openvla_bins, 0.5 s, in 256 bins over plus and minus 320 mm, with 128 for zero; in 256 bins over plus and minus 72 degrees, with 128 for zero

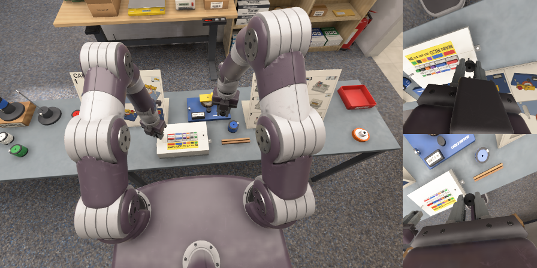R 91 -91 786, 1 46 89, 98 16 -10, 25. L -202 5 871, 0 46 89, -92 -34 17, 23. Base. Camera 906, 0 -46 -89

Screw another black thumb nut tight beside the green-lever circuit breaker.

101 155 159 128 119 109 0 128 129 132 128 128 128 2 128 128 128
